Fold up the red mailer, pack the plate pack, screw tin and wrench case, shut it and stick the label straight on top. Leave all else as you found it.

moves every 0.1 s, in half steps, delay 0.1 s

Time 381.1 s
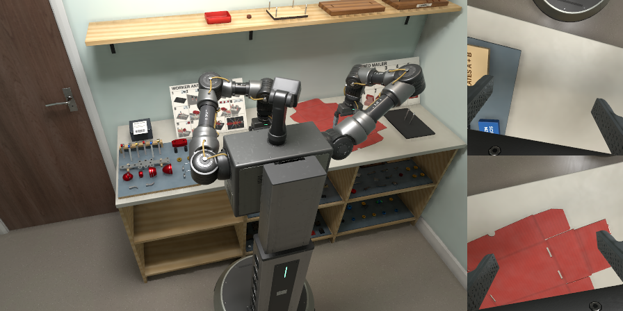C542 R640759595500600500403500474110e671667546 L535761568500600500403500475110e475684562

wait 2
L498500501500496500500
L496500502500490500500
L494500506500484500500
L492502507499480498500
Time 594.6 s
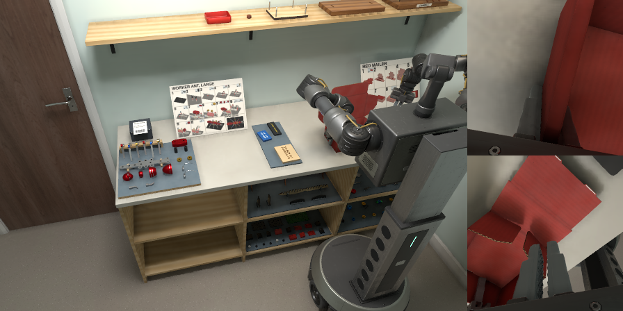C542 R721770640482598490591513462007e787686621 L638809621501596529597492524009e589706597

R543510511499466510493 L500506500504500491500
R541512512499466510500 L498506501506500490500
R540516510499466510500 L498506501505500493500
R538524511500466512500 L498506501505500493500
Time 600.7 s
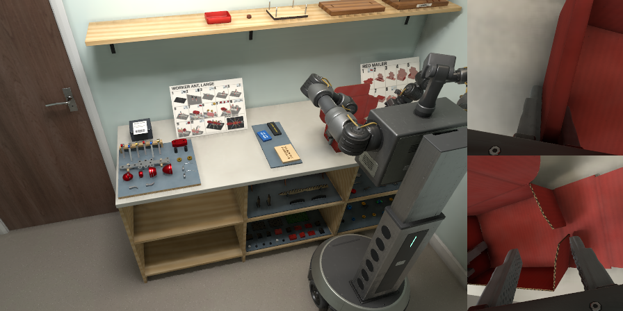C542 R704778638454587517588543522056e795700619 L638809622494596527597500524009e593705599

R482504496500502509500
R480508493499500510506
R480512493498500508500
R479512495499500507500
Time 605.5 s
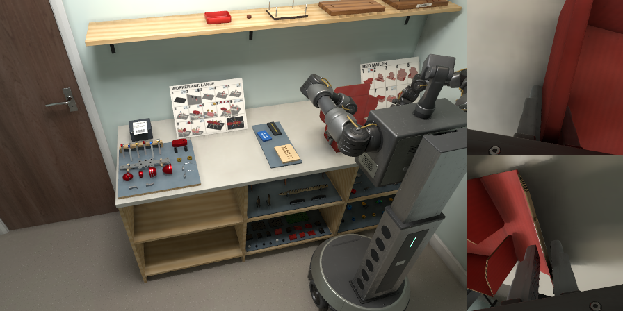C542 R721798643460589476587544520014e791707622 L638809621494596527597499524009e593705599

hold
R501502502500500500495
R503504501500500500486
R504504500
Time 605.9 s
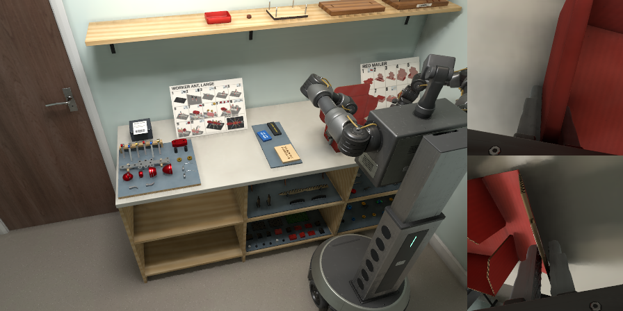C542 R720798643460588476587545521003e791707622 L638809622495596527597499524009e593705599

R510504501 L496504500503500501520
L496502500
L496498500
L497488499
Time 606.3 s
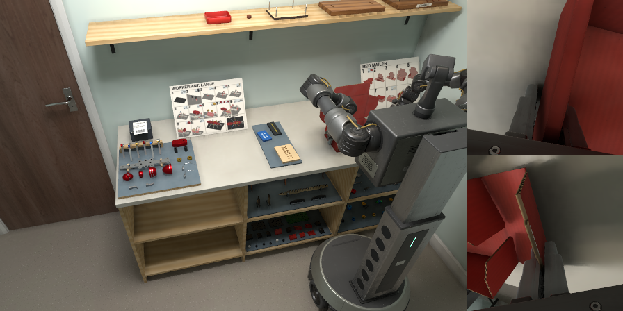C542 R721798642459588476586546521002e791708622 L638808622495596527597499524026e593705599

R506502503501500497500 L497474499e504472500
L498452501
L500436500
L504430500500496500500
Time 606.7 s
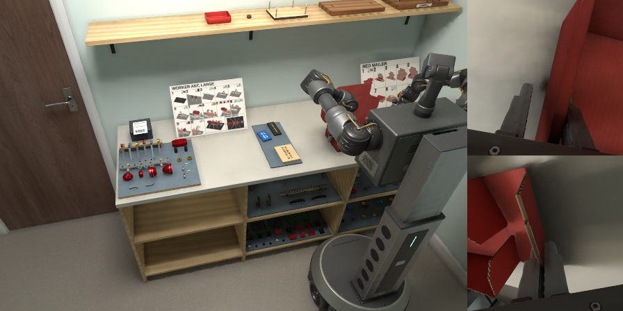C542 R722798643460588476587545521002e791707622 L638801622494596528597499524029e593700598

L510432501499492498500
L515440503499488494500
L517452502498484492496
L522464502500480491500
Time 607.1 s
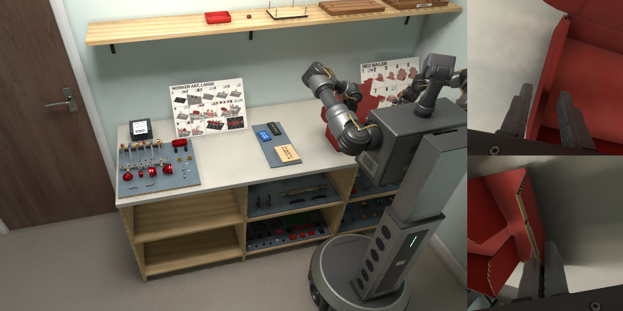C542 R722798643460588476587545521002e791707622 L640788622495596527595496530029e592690597

L527474503499476489500
L532484505498472488500
R500500500 L533490507498470485500
L533494507498470485500
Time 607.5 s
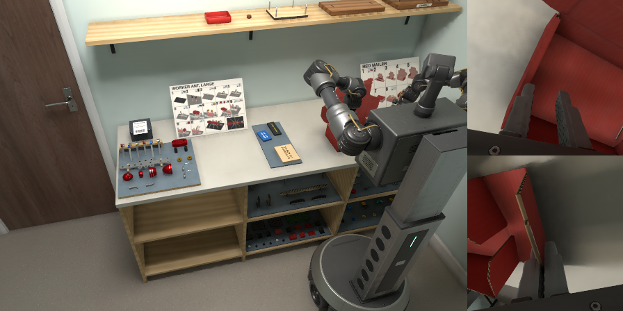C542 R722798643460588476587545521002e791707622 L646783623498597526588489547025e594687596

L531494506498470483500e508504502
L534494504498468483500
L537494505498468485500
L541494505498468485500
